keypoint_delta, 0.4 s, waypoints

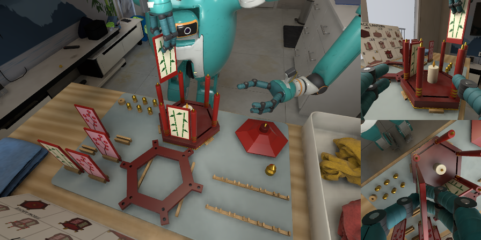R -64 257 534, 5 100 -5, 64 -7 -76, 0, tips 0 -8 145, 12 8 146, -12 8 146. L 194 405 456, -98 0 -19, -19 0 98, 89, tips 0 54 145, 12 -53 146, -12 -53 147. Base. Camera 1340, -5 74 67, 100 7 0

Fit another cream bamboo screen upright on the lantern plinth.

R499603501502499498502499498t500524485i500480490m500480490 L500500500499500504501500495t500500500i500499500m500499500 B500500500
